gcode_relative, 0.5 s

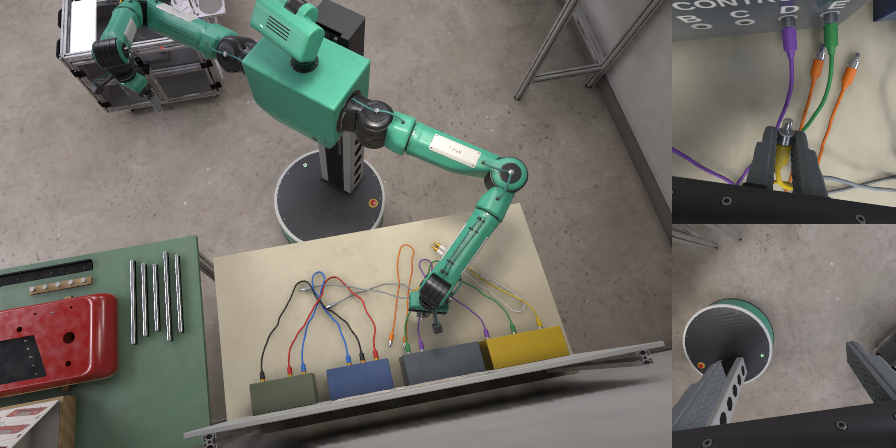R 347 -433 375, 0 0 -100, 0 -100 0, 110. L 417 649 119, 15 6 -99, 45 -89 2, 14. Base. Camera 729 568 1546, -28 -21 -94, -53 84 -3

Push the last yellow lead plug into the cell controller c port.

T1 G91 G1 X0.3 Y0.3 Z0.0
T2 G91 G1 X29.9 Y60.3 Z-39.5 A-0.1 B0.2 C14.1 S7.5
